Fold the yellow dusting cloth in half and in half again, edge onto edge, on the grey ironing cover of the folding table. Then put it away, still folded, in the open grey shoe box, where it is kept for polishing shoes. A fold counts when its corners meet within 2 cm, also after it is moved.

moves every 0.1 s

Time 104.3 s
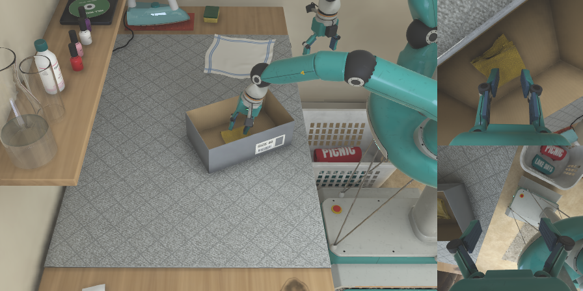C548 R585735567500600500591500542096e642638590 L516772515474597503405474515039e589686483

L496501497495518502510
L496501498495518502500
L496501498495518502510
L496502497494519502500
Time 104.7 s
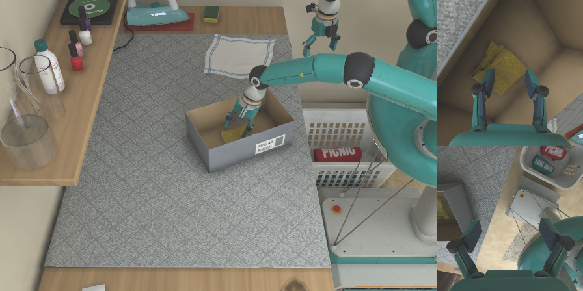C548 R585735567500600500591500542096e642638590 L513773514472596503415473545057e588687482

L496502497494519502509
L496502498495518502500
L496502498495518502510
L496503498494518501500
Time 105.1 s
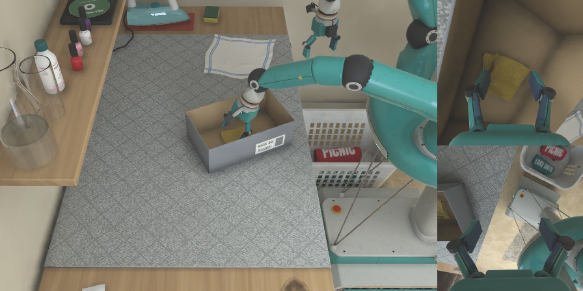C548 R585735567500600500591500542096e642638590 L511775513470595504431476568071e588689482

L496503498493518501504
L497504498494518502500
L497505497494518502500
L496508497495514501500
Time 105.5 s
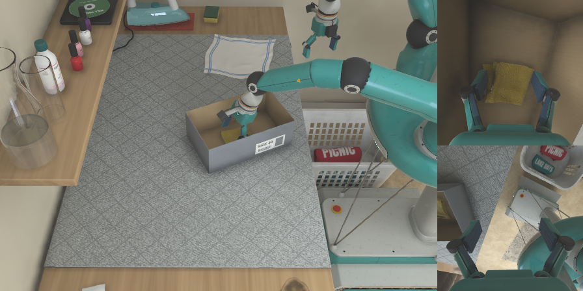C548 R585735567500600500591500542096e642638590 L510777512469595503453482586075e587691482

L496511498497509500500
L498508499499504500500
hold
hold
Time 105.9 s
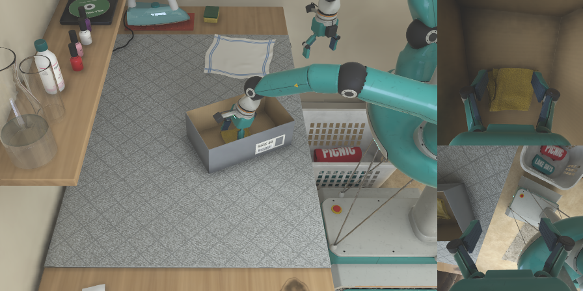C548 R585735567500600500591500542096e642638590 L508781511469595503460484590075e586695482

hold
L501505497
L501512495
L502515496
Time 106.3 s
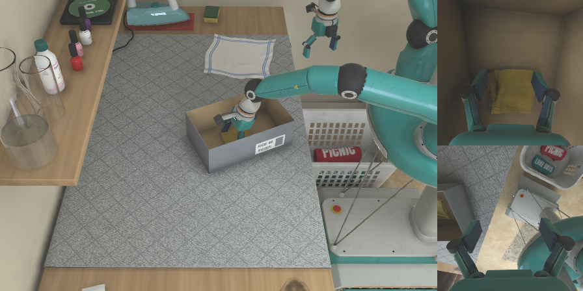C548 R585735567500600500591500542096e642638590 L509783510469595503460484590075e586696481

L501513498
L500508499
L500504500
L499502502
